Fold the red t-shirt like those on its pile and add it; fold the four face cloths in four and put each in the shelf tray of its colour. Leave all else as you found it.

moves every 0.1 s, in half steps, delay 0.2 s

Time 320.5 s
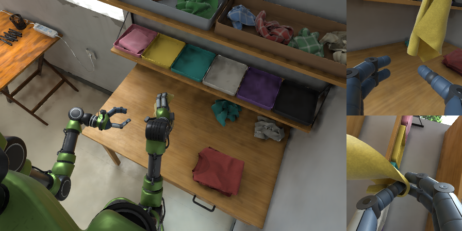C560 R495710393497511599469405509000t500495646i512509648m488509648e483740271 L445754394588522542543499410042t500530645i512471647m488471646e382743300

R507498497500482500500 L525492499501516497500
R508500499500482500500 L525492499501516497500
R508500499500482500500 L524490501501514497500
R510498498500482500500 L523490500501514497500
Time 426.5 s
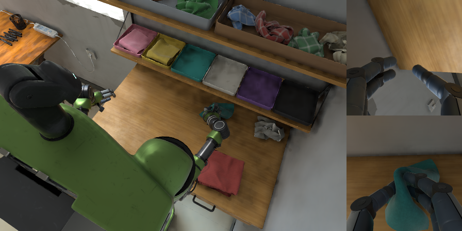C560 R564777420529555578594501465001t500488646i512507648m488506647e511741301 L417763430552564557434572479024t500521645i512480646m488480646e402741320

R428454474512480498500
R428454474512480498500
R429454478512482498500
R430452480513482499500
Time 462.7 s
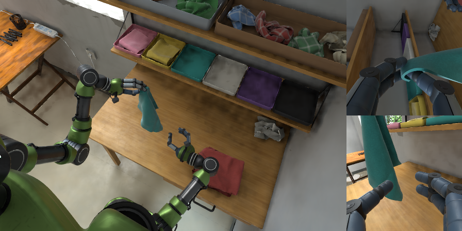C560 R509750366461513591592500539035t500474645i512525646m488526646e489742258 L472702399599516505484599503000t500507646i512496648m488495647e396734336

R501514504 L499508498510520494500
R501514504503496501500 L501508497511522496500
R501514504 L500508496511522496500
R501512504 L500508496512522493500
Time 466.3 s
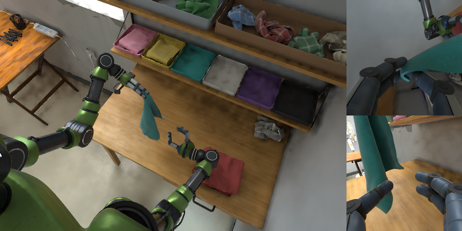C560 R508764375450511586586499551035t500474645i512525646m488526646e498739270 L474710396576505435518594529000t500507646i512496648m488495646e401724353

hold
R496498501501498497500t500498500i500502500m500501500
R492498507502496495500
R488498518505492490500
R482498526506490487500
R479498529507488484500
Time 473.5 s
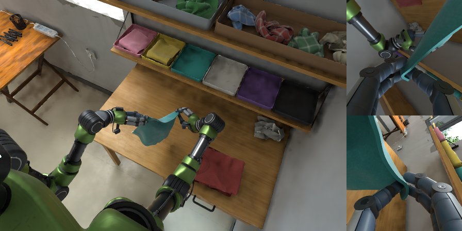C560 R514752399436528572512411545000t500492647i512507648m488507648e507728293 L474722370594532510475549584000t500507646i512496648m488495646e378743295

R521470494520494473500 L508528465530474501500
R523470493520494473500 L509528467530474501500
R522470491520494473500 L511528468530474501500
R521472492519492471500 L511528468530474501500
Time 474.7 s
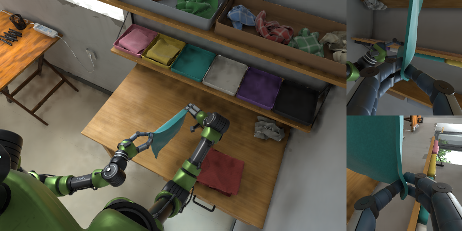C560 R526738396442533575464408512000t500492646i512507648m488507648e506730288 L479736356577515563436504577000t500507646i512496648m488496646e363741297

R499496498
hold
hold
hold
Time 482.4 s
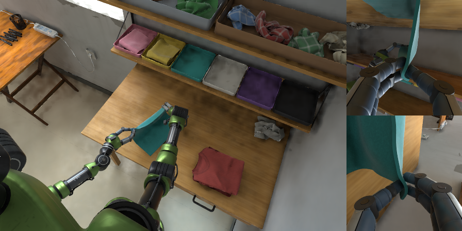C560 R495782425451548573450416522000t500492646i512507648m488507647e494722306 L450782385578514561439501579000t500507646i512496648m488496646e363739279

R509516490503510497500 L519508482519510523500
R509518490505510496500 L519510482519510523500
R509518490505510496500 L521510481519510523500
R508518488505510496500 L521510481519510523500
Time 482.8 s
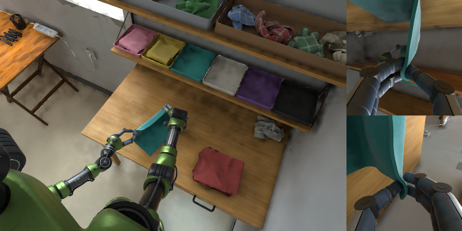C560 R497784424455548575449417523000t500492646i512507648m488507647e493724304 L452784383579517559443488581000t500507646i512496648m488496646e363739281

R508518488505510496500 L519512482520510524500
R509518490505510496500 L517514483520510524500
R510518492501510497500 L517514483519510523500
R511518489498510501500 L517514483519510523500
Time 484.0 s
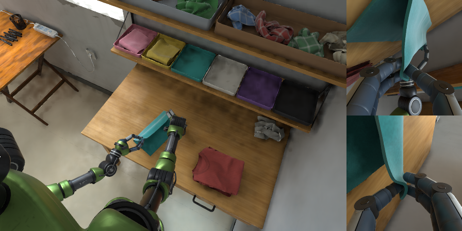C560 R502795421467549581454417532000t500492646i512507648m488507647e493726301 L461792376578533553471443577000t500507646i512496648m488496646e364740285

R510518487493506505500 L512520487511508528500
R510516487492506507500 L511522489513508527500
R510516487494508507500 L511522489513508527500
R511516489494508507500 L511520489513508529500
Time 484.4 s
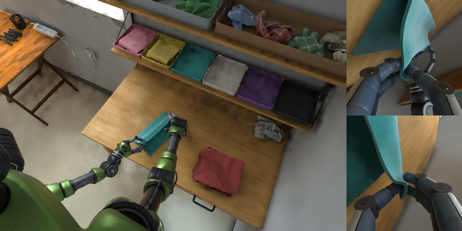C560 R504798419469552580458417537000t500492646i512507648m488507647e494725302 L463795374574543552486434574000t500507646i512496648m488496646e364740286

R510518487493508505500 L512520487511508528500
R511516489491506505500 L514520486511508528500
R510518487491506505500 L514520486511508528500
R512516487492504507500 L516520485512508530500
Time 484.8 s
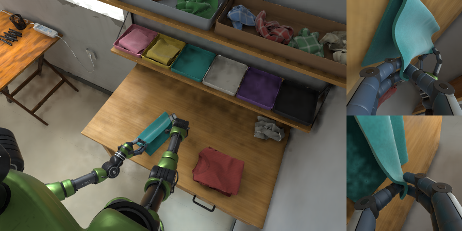C560 R506801417470553579463417542000t500492646i512507648m488507647e495725303 L465799372568551552501428569000t500507646i512496648m488496646e365741288

R514516486492504507500 L515518483512506530500
R516514485492502507500 L516518481513504529500
R515514483490502506500 L518518480513504529500
R513514484490502506500 L520518479513502527500
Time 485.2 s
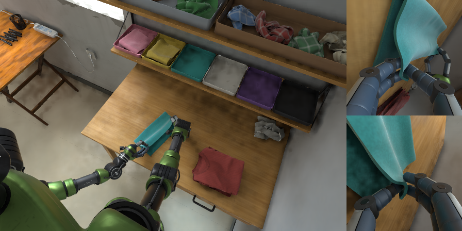C560 R508804415471556577468418547000t500492646i512507647m488507647e496723305 L467803370561559553516425564000t500507646i512496648m488496646e366741290

R512510487491502505500 L519516482509502524500
R511508489 L513514484507502519500
R508504493497500503500 L509506490504502511500
hold
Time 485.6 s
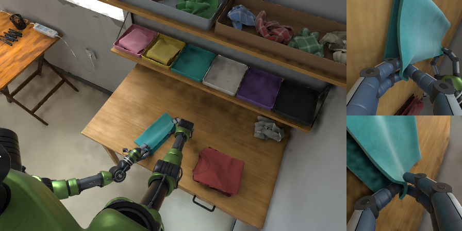C560 R510807413469559575471420552000t500492646i512507647m488507647e499720307 L470807367552564557529424558000t500507646i512496648m488496646e368742293

hold
hold
hold
Rt500518491 Lt500483492i500514493
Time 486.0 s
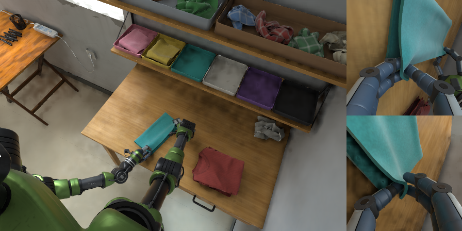C560 R511808412468560574473420553000t500492646i512507647m488507647e500719308 L472808366549565558534425557000t500507646i512496648m488496646e369742294

Rt500511494i500493496m500492496 Lt500490494i500507495m500505497
Rt500497497i500504498m500504498 Lt500504498i500494498m500493499
Rt500488499i500512499m500512499 Lt500513499i500485499m500486500
Rt500486500i500513500m500513500 Lt500514501i500484500m500485501
Rt500489501 Lt500511501
Rt500496500 Lt500504500i500495500m500495500
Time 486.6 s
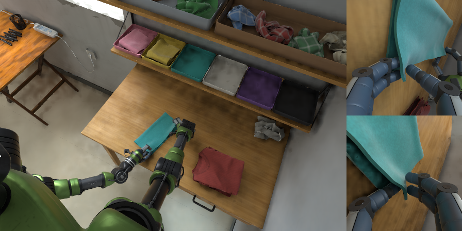C560 R511808412468560574473420553011t500486645i512513646m488513646e500719308 L472808366549565558534425557010t500514645i512488646m488487646e369742294

R499498496t500499500i500501500m500501500 Lt500501500m500499500
hold
hold
hold
Rt500499501
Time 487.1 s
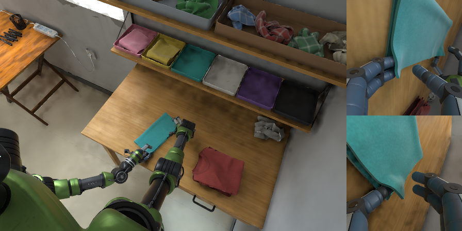C560 R511808412468560574473420553024t500479645i512520647m488520647e500719308 L472808366549565558534425557024t500521645i512480646m488480647e369742294

hold
hold
Rt500498500
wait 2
R500496494 L496498495
R502496489 L493496492
R507492480 L488492485
R510488477 L484488480
R511484472 L481484477
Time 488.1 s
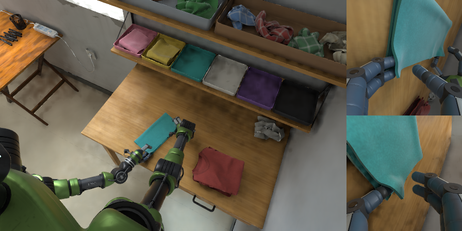C560 R511808412468560574473420553024t500479645i512520647m488520647e500720307 L471808366549565557534425557024t500521645i512480646m488480647e368742294

R511480474t500501500 L481482477
R510478475t500501500 L483480479
R508478477 L486478482
R505480481 L487482484
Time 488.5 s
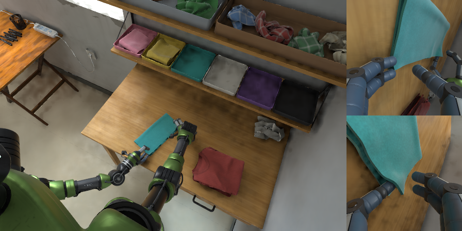C560 R513806408469560574473420553025t500478646i512520647m488520647e499725301 L468806362549565558534425557024t500521645i512480646m488480647e364741293

R505482485 L489482489500498500500
R503482490500496496500 L490478495497494497500
R500480494498492490500 L488470502493486494500
R496472495496486484500 L483456511487478488500
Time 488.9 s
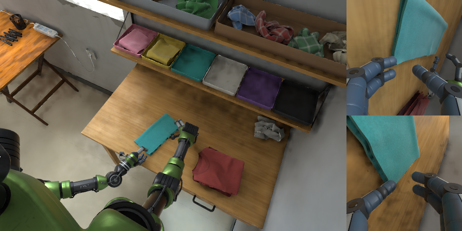C560 R515803404469560574473420553024t500479645i512520647m488520647e498728296 L466802360549565558533425557024t500521645i512480646m488480647e360740292

R493464494494480479500 L476446516481470484500
R493460492493476477500 L472442517476466482500
R492460490492476475500 L469444519476464482500
R489464489492476475500 L469450519476464482500
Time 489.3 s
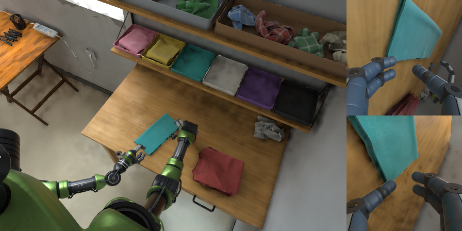C560 R514799404468564570463423553024t500479645i512520647m488520647e497729294 L463796361547566558523427565024t500521645i512480646m488480647e358739291

R489466489492476473500 L467458521475464480500
R487470488492474473500 L464464523476466477500
R487472488492474475500 L460470524477466474500
R482476488493474477500 L456472524479468474500
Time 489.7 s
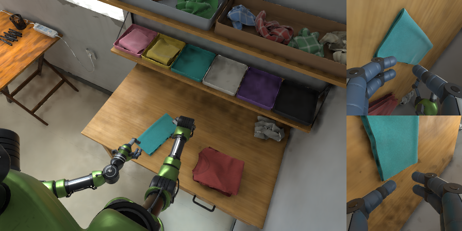C560 R513793402469571563445433549024t500479645i512520647m488520647e494730294 L458787365542570557500437577024t500521645i512480646m488480647e356739290

R480480486493474477500 L454474524478468472500
R473480487495472476500 L452474525478468472500
R467482487493472477500 L450478526477468473500
R463482487494472479500 L450478526477468474500
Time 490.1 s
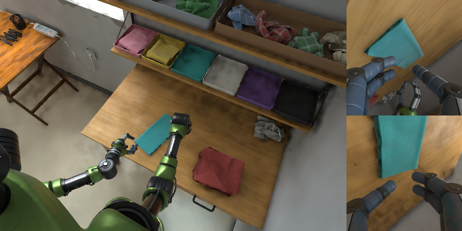C560 R510789400471578555429444542024t500479645i512520647m488520647e492731293 L451783369543571556476450583024t500521645i512480646m488480647e354738287

R457482489494472479500 L451480528477468474500
R454484488494472479500 L451480528478468472500
R451484489493472477500 L448482527478468472500
R448486488493472477500 L447482525478468472500
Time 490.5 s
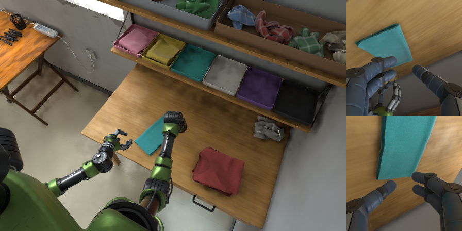C560 R505786398473584547416456531024t500479645i512520647m488520647e488732292 L442779374544572554453467582024t500521645i512480646m488480647e355737281

R448486488493472477500 L447482525479468474500
R446488487494472479500 L447484525477468474500
R446490487494472479500 L449484524477468473500
R444492487494472479500 L451484523478468472500
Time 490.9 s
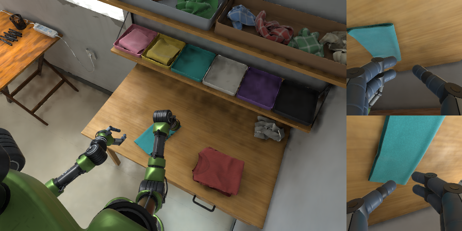C560 R496784396478589539407469517024t500479645i512520647m488520647e484733291 L434776379546571553434487574024t500521645i512480646m488480647e357736276

R446492487494472479500 L453484522478468472500
R447494486494472479500 L453482522478468472500
R451496485494472479500 L453482522480468471500
R453498484493470481500 L455482522482468470500
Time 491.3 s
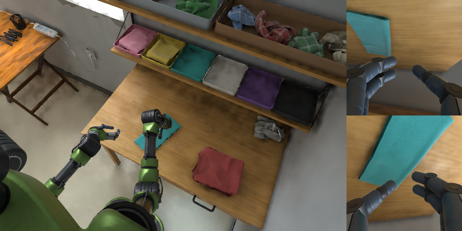C560 R487782394483593533402481502024t500479645i512520647m488520647e480734290 L425774383548570552421508561024t500521645i512480646m488480647e363737272

R457498482492468486500 L454484520482468470500
R457500482489466489500 L454484520482470470500
R459502484490466491500 L456484519482470470500
R457502484490466491500 L456484519480470471500
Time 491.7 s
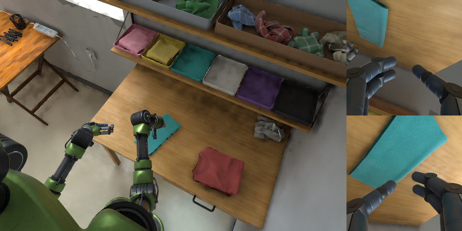C560 R479782391489596526401492486024t500479645i512520647m488520647e476734288 L417771387550568554415529543024t500521645i512480646m488480647e369738271

R459504484490466491500 L456486519480468469500
R459506482490466491500 L455486517480468469500
R459508482490466491500 L457486517481468469500
R459508482490468491500 L457484517482468470500
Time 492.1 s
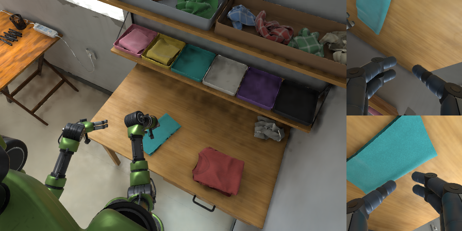C560 R472783388490598518406497466024t500479645i512520647m488520647e474735287 L410768391552565555416548524024t500521645i512480646m488480647e376739273

R458510480490468491500 L458486518482468470500
R458512480489466489500 L457486517482468470500
R458514480489466489500 L459486516481470469500
R460514479490466491500 L459486516480470469500
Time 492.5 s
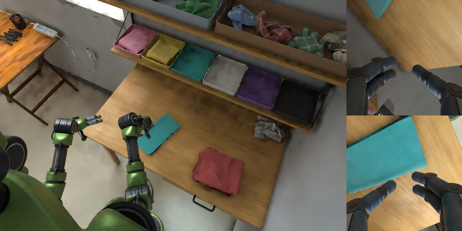C560 R465784385493599510414499449024t500479645i512520647m488520647e472735286 L402766394553561559424565502024t500521645i512480646m488480647e381740277

R460512481490468491500 L461488515480470471500
R466512483493472492500 L466490513484474476500
R473508487493478494500 L475492508488480481500
R486506491 L484494504493488488500
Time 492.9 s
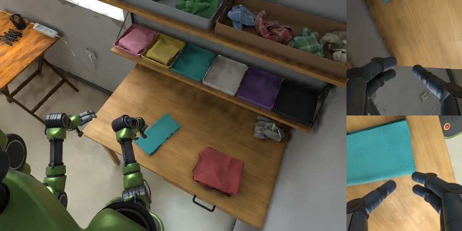C560 R458787382498600503426500433024t500479645i512520647m488520647e470735285 L395764397553558562438576481024t500521645i512480646m488480647e383741283

hold
R499500496500498500500
hold
hold
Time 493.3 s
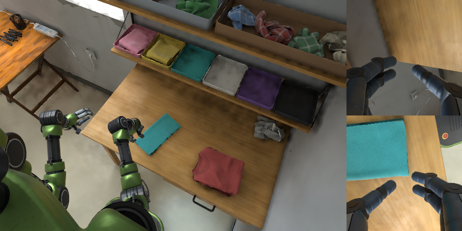C560 R454788381500600500433500426024t500479645i512520647m488520647e468735285 L391763399553557563448580472024t500521645i512480646m488480647e384742286

hold
hold
hold
R503498497
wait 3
B501499500
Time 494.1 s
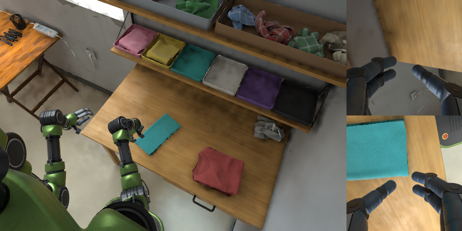C560 R454788380500600500433500426024t500479645i512520647m488520647e468735285 L391763399553557563447580472024t500521645i512480646m488480647e384742286

B508495500
B520488500
B534480500
L510500505 B544475500
B549472500
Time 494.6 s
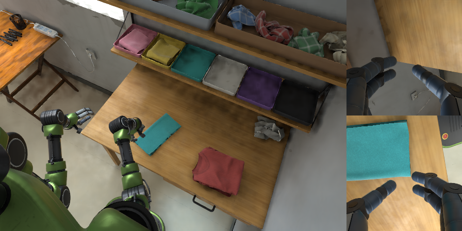C560 R457788382501600500433501426024t500479645i512520647m488520647e472735287 L394763400553556563448581472024t500521645i512480646m488480647e388742288

B547473500
B539476500
B527484499
B512493500
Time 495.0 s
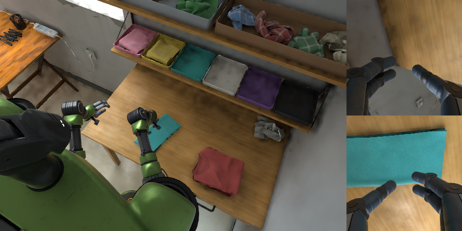C560 R477789395500600500433500426024t500479645i512520647m488520647e491735299 L414763413552557563447580472024t500521645i512480646m488480647e406742300

hold
hold
hold
hold
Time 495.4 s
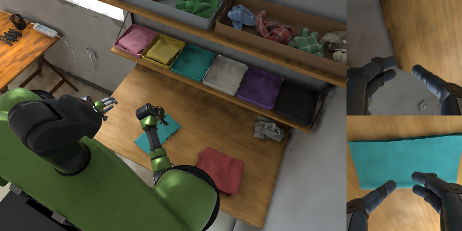C560 R484788398500600500433500426024t500479645i512520647m488520647e498735302 L421763417552557563447580472024t500521645i512480646m488480647e413742304

hold
hold
hold
hold
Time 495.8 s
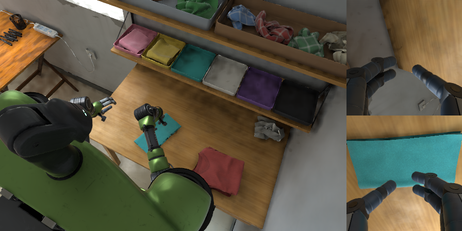C560 R483788399500600500433500426024t500479645i512520647m488520647e497735303 L420763417553557563447580472024t500521645i512480646m488480647e413742305

hold
hold
hold
hold
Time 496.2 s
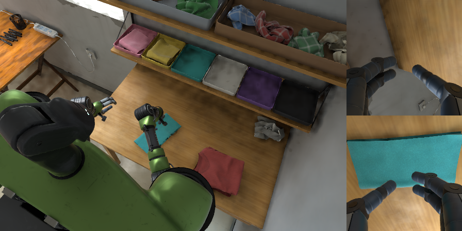C560 R483788398500600500433500426024t500479645i512520647m488520647e497735303 L420763417553557563448580472024t500521645i512480646m488480647e413742304

R501508497t500493500i500508500m500508500
R500516496t500484500i500516500m500516500
R500532494t500480500i500521500m500521500
R502540493500502500500t500485500i500515500
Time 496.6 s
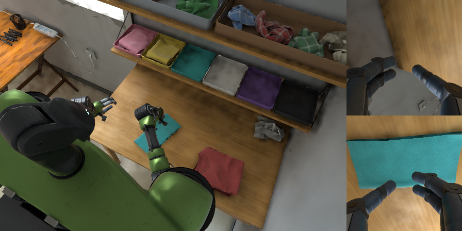C560 R483789399500600500433500426027t500477646i512521647m488521647e497735303 L420763417553557563447580472024t500521645i512480646m488480647e413742305

R503548492
R504548494
R504550494500502500500m500501500
R502548495
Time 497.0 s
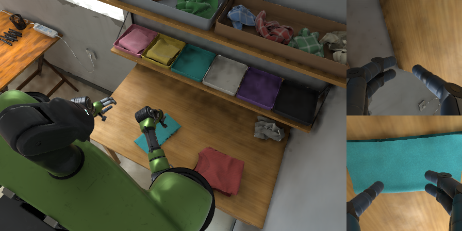C560 R483795398500600500433500426066t500458646i512541647m488541647e497735303 L420763417553557563447580472024t500521645i512480646m488480647e413742305

R502540493
R500530494503502501500
R500518496
hold
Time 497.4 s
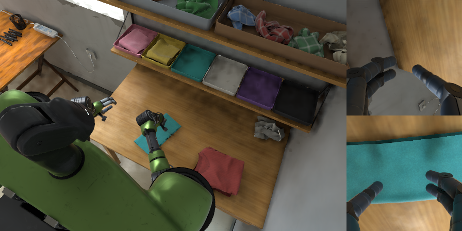C560 R484803397500600499432500427067t500457646i512541647m488542647e497735303 L420763417553557563447580472024t500521645i512480646m488480647e413742305

R501502497500500500500
hold
hold
hold
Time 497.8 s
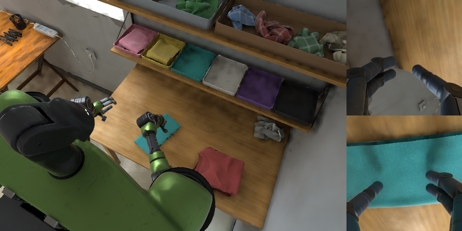C560 R484806397500600500431500427067t500457646i512541647m488542647e497735303 L420763417553557563447580472024t500521645i512480646m488480647e413742305

R501502497
R501506497
R501508497
R501510497
R501510497
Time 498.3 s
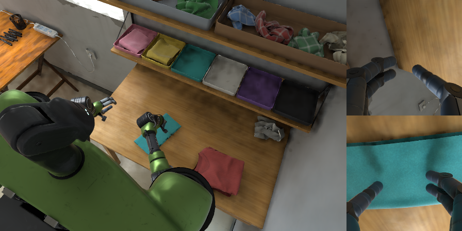C560 R484807397500600500431500427067t500457646i512541647m488542647e497735303 L420763417553557563447580472024t500521645i512480646m488480647e413742305

R501510497
R499510498
R499510498
R499510498
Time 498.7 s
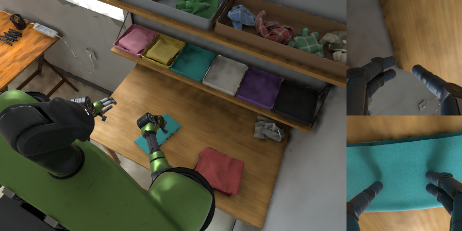C560 R484809397500600500431500427067t500457646i512541647m488542647e497735303 L420763417553557563447580472024t500521645i512480646m488480647e413742305

R501510497
R501510497
R501510497
R501498497i500501500
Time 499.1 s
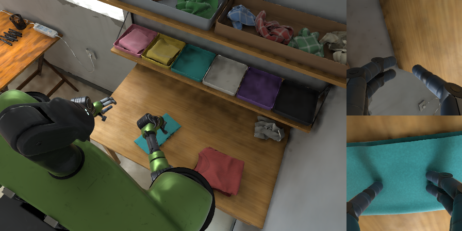C560 R484810397500600500431500427067t500457646i512541647m488542647e497735304 L420763417553557563447580472024t500521645i512480646m488480647e413742305

hold
hold
hold
Rt500499500
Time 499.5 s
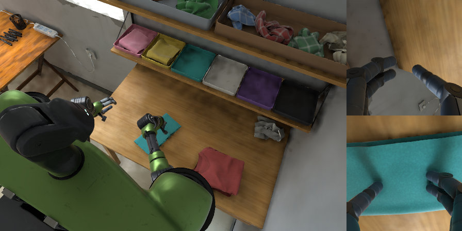C560 R484810397500600500431500427068t500457646i512542647m488542647e497735304 L420763417553557563447580472024t500521645i512480646m488480647e413742305

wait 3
R501502497
R501504497
hold
hold
Rt500502500i500498500m500498500
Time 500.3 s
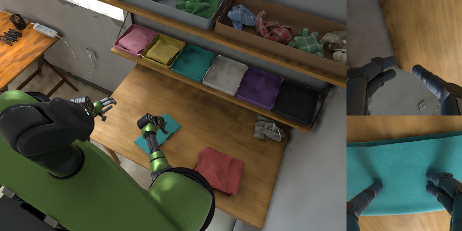C560 R484811397500600500431500427068t500457646i512542647m488542647e497735304 L420763417553557563447580472024t500521645i512480646m488480647e413742305

Rt500505500i500495500m500495500
hold
Rt500505500i500495500m500495500
R501504497t500505500i500495500m500495500
Rt500505500i500495500m500495500
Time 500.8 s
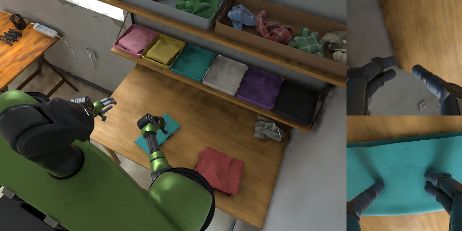C560 R484811397500600500431500427062t500460646i512539647m488539647e497735304 L420763417553557563447580472024t500521645i512480646m488480647e413742305

R501502497t500505500i500495500m500495500
Rt500505500i500495500m500495500
Rt500505500i500495500m500495500
R501504497t500505500i500495500m500495500
